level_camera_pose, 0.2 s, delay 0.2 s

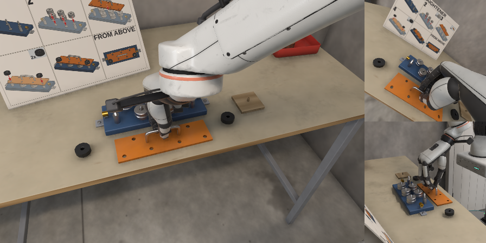R -47 464 426, 0 100 0, -29 0 96, 0, tips 22 55 176, 34 76 178, 10 77 177, -14 60 80, -31 59 72. Camera 507, 0 72 70, 100 0 0
R488616357500600500471500596000t500500500i500500500m500500500r500500500l500500500

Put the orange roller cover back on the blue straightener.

R488611357500600500471500596000t503528489i496487495m498487493l501500501
